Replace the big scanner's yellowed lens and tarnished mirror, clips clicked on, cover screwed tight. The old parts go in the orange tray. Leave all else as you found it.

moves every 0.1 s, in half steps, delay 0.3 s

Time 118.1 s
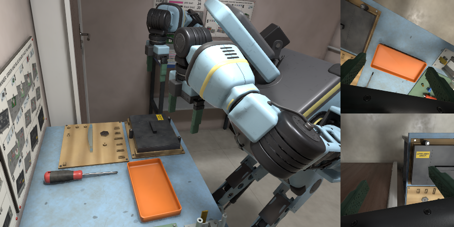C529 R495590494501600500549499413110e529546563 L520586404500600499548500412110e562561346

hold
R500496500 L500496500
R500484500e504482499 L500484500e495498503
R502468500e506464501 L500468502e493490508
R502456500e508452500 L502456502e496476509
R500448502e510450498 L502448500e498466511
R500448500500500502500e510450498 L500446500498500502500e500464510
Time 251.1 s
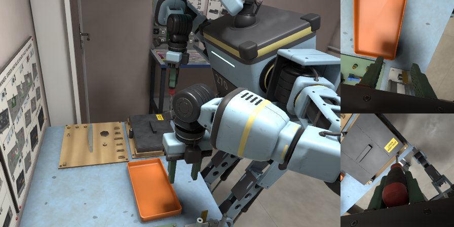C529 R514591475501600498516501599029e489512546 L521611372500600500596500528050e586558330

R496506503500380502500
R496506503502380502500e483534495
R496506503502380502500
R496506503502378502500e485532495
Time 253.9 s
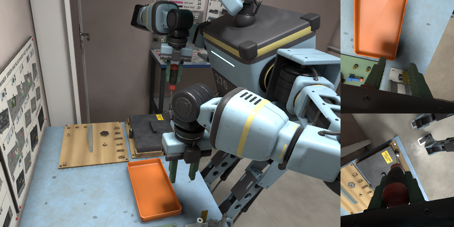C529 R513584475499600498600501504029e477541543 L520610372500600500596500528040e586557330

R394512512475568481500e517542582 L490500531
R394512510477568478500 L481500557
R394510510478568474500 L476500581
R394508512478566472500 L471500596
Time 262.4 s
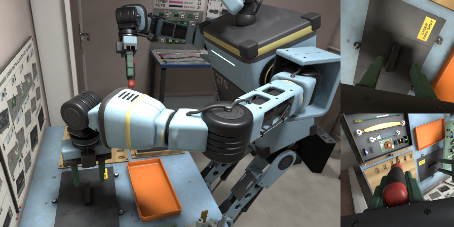C529 R476584465513586450524449418029e482554567 L461620378499600505590499543050e537562355

L524464564530420488500e519494482
R498500502502500500500 L525464562530422486500
L525464562531422481500
R500498500500500500500 L525464562532424477500
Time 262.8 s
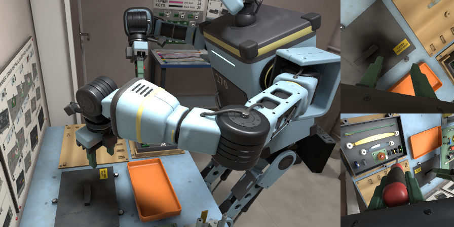C529 R484585459513586450525448418029e480554562 L466612391494597522553485584050e542562350

R500500500 L525466562533426475500
L525462562535428472500
L525462562536430468500
L525462562535432464500
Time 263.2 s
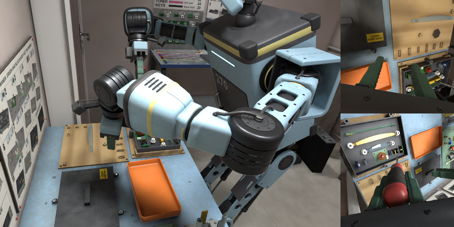C529 R484585459513586451524449418029e480554562 L472604405489592538496461592050e546561347

L525462562537432462500e512490491
L525462562536436460500
L525462560538438455500
L525462562539440453500
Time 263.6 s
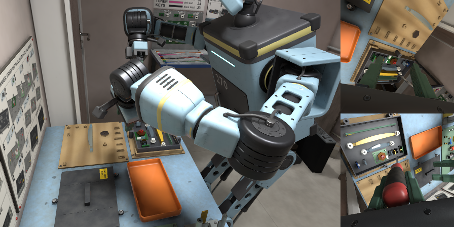C529 R484586459513586451524449418029e480555562 L478596418485583554443448563050e549561344

L525460562541442451500
L525462560541446451500
L523466552535454454500
L519472541531466461500
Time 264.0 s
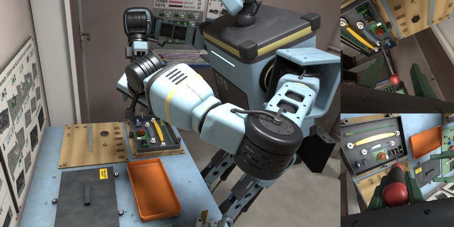C529 R484586459513586451524449418029e480555562 L483588431481571568409462515050e551559343

L509482525519480475500
L504494509508492490500
hold
hold
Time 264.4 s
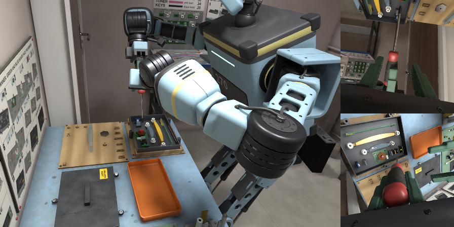C529 R484585459513586451524449418029e480555562 L488580442478559578403495476050e552558342

L495508517
L491516537
L489522545
L491522543e468496523
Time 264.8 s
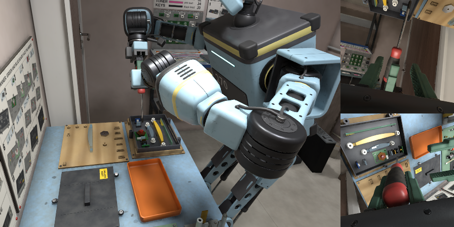C529 R484586459513586451524449418029e480555562 L489580444478557579404500473050e552558342

L491522537
L492520532
L492520528
L493518524
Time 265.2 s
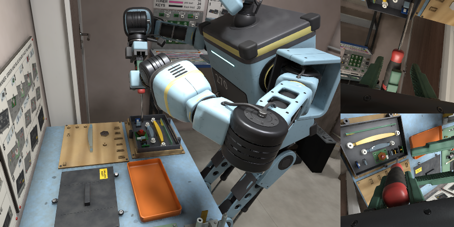C529 R484586459513586451524449418029e480555562 L487584452478558579404500473050e545558347

L497510515
hold
L500500500
hold
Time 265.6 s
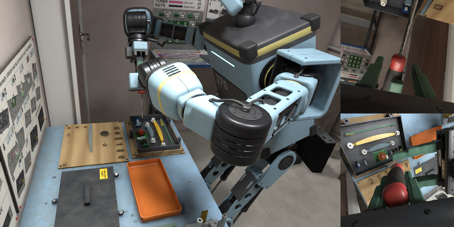C529 R484585459513586451524449418029e480555562 L485588458478558579404500473050e541559351

L500500500500500500460
L500500500500500500460
L500500500500500500460
L500500500500498500463
hold
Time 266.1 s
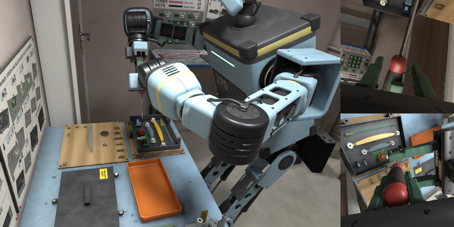C529 R484586459513586451524449418029e480555562 L485588459478557579404500473050e540559351

hold
hold
L500500500500500498500
hold
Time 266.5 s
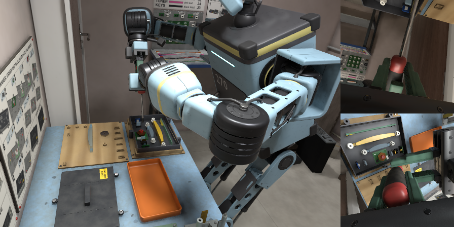C529 R484585459514586451525449418029e480555562 L485588459477557579404500472027e540559351

hold
R500500500500500502525
hold
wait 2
R498496502
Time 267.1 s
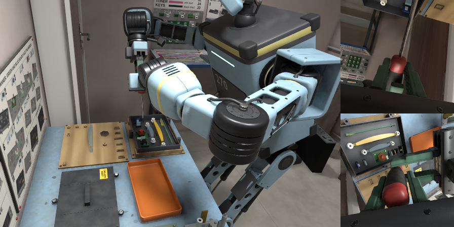C529 R484585459514586451525449418043e480555562 L485588459478558579404501472027e540559351

R497474515e505484515
R494450528e511470522
R492436540500502498500
R493434546499508494500 L502500498498502502500
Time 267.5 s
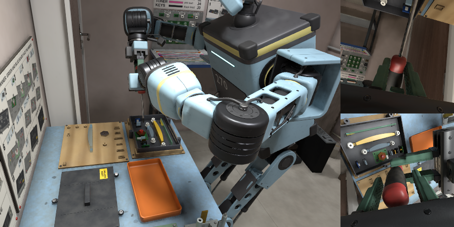C529 R484585459513586451525449418054e480554562 L485588459478558579404501472027e540559351

R501462555498524482500 L510510481489514515500
R508486560498540470500 L521512465480526529500
R515506562498550462500 L530516451470538541500
R519514559497554458500 L537520443465546546500
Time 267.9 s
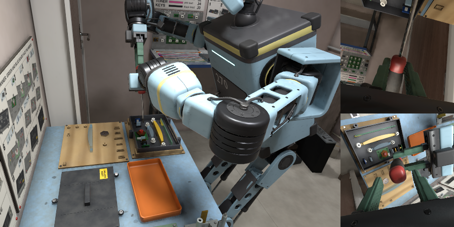C529 R482572468513585450519448417054e483549568 L485589459478558578403499474027e540559351

R521526551499556455500 L539520441463552547500
R525542540502558451500 L536522439462554545500
R528562508504556452500e530512537 L536522437464556542500
R530576477507552458500e503516504 L538522439464558540500
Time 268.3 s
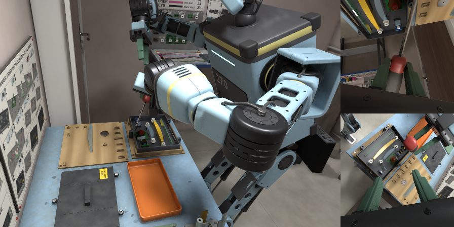C529 R485573481516580442472448419054e492551583 L492593448480569570406466507027e546558346

R530586457510548461500e482522481 L538522437463562538500
R530586449509544463500e473524467 L536518437464564534500
R530588447509542465500e467528460 L538520439468566531500
R528586447509540467500e466530454 L538520439467566529500e537492482
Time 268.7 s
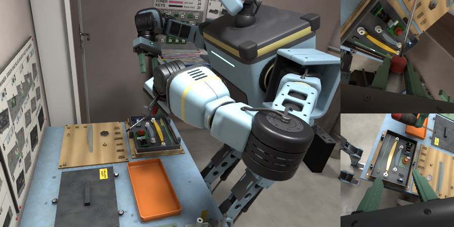C529 R492587481518577439428468439054e498555591 L500597434483580557434448554027e554558341

R525574454508534472500 L538522437469568527500e537492484
R518552468506526480500 L536518437470570525500e534492489
R509530484504516489500 L538520439470572521500
L538520439469572519500
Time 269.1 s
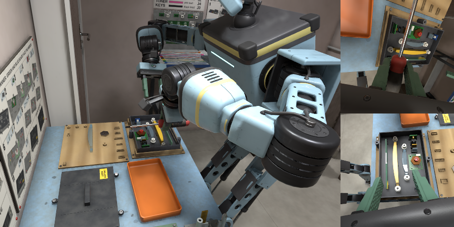C529 R498606470519577439408493463054e491561583 L508602421488590543481456588027e562557337

R500502500 L538520439471574516500
L538518437472574512500
L538518437473574508500
L538520437475576505500
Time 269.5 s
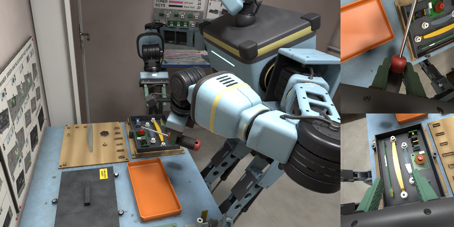C529 R500611467518577438404500472054e488564578 L516606407492596527536477591027e570556334

L538526439476576503500e537498492
L535532442478572501500
L527546455484556499500
L517558472489534498500
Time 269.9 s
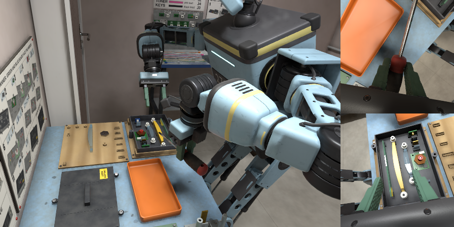C529 R500611467518577439404500472054e488564578 L524610394497599511580496560027e578557332

L509562486493518497500
L503558495
L500552500
L500544500
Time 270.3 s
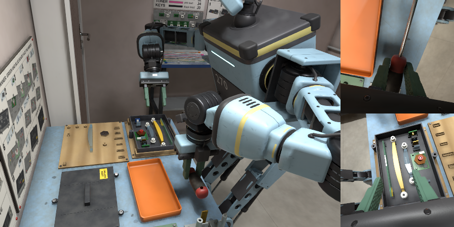C529 R500611467518577439404500472054e488564578 L529621385500600500596500528027e584559331

L500532500
L500520502
L500510500
hold
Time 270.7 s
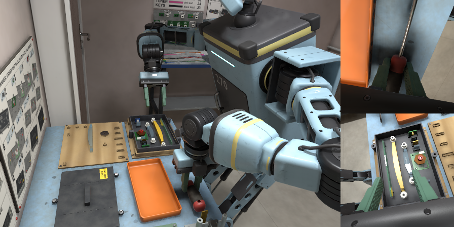C529 R500611467518577439404500472054e488564578 L529632385501600500596500527027e583563331

L500502500
R500500500
R500500500500500500460 L500502500500500500517
R500500500500500500460
R500500500500500500460
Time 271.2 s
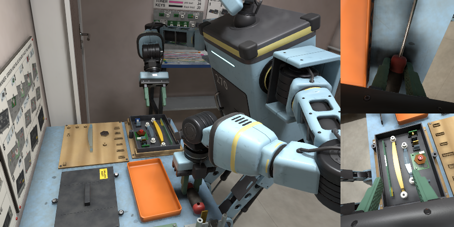C529 R500611467518577439404500472054e488564578 L529633385500600500596500527027e583564331

R500500500500500500466
hold
hold
L500496500
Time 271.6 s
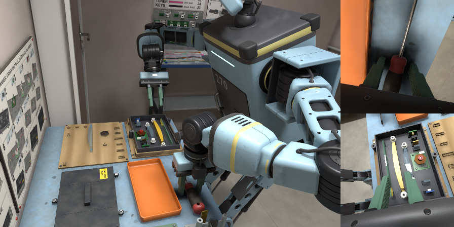C529 R500611467518577439404500472020e488564578 L529634385500600500596500527044e583564331

L500474500
L498450502e502476498
L494432509504500501500e502470498
R502502498 L488428523509500502500e496472499
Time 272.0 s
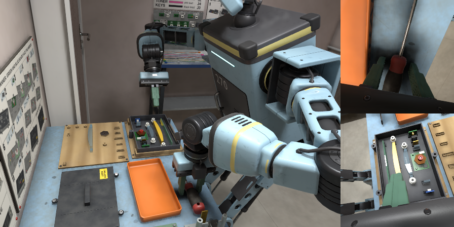C529 R500611467518577439404500472000e488564578 L529633385500600500596500527044e583564331

R504514489 L476442552517500505500
R508530478 L464462581526500507500
R511538473 L458480593526500507500
R510536471 L457486595524500507500
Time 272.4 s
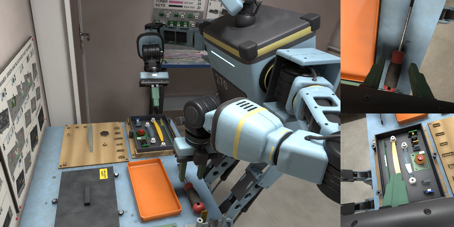C529 R500611467518577439404500472000e488565578 L528620387499600503596500527044e583559331

R510536471 L459498597517500505500
R511536473 L460508592511500502500e411508535
R508534478 L462516590e407506544
R505532485 L465518585
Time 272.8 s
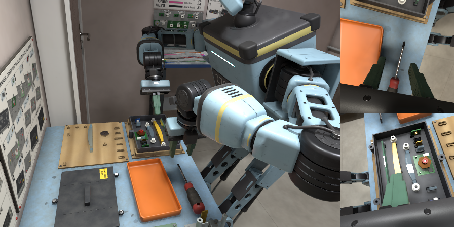C529 R502618461518577439404500472000e485569572 L520614406494598520596500527044e571559334

R504526491 L471518574
R502520498 L478514552
R500510500 L487506527
hold
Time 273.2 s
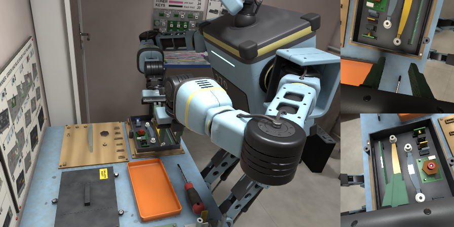C529 R504626456518577438404500472000e484574567 L512617425494597525596499527044e551561343

hold
hold
L500500500
hold
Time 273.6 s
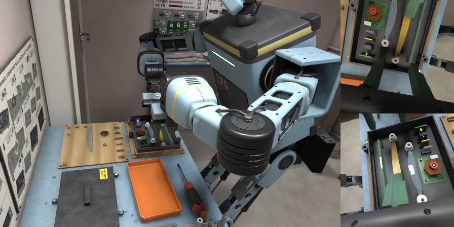C529 R505627456518576438404499472000e484575566 L509619433494597525596499527044e544563348

L500510500500500500484
L500524500
L498534500
L498536498500500502500
L498532498
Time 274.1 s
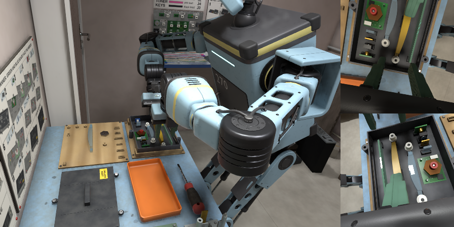C529 R505627456518576438404499472000e484575567 L509619433493597525596500527035e544564348

L500526500
L500516500
L500508500
hold
